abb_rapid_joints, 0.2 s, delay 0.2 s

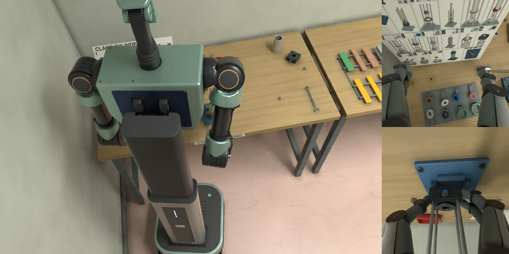R joints -31 -8 108 2 -48 -110, 355 -177 907, 51 10 -86, -21 98 -1, 53, tips 0 -35 145, 12 35 146, -12 35 146. L joints -12 0 131 0 -90 90, 438 238 1093, 48 0 -88, 0 -100 0, 126, tips 0 75 145, 12 -74 147, -12 -74 147. Torso joints 943. Base. Camera -661 -239 2317, 54 11 -84, 7 -99 -9
T_ROB_R: MoveAbsJ [-30.7,-8.4,108.5,2.4,-47.6,-109.8], vmax, fine, tool0;
T_ROB_R: g_MoveTo 53.4;
T_ROB_R: Set_thumb [0.0,-35.1,145.0];
T_ROB_R: Set_index [11.5,35.4,146.2];
T_ROB_R: Set_middle [-11.5,35.2,146.2];
T_ROB_L: MoveAbsJ [-11.8,-0.1,130.7,-0.1,-90.4,89.9], vmax, fine, tool0;
T_ROB_L: g_MoveTo 126.1;
T_ROB_L: Set_thumb [0.0,75.2,145.4];
T_ROB_L: Set_index [11.5,-74.1,146.5];
T_ROB_L: Set_middle [-11.5,-74.1,146.5];
Set_torso [943.3];
Set_base [0.0,0.0,0.0];

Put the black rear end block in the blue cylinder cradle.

T_ROB_R: MoveAbsJ [-31.1,-9.0,108.8,2.2,-47.6,-110.6], vmax, fine, tool0;
T_ROB_R: g_MoveTo 38.5;
T_ROB_R: Set_thumb [0.0,-1.6,133.2];
T_ROB_R: Set_index [11.5,9.4,139.3];
T_ROB_R: Set_middle [-11.5,9.2,139.2];
T_ROB_L: MoveAbsJ [-11.8,0.1,130.7,0.0,-90.3,90.0], vmax, fine, tool0;
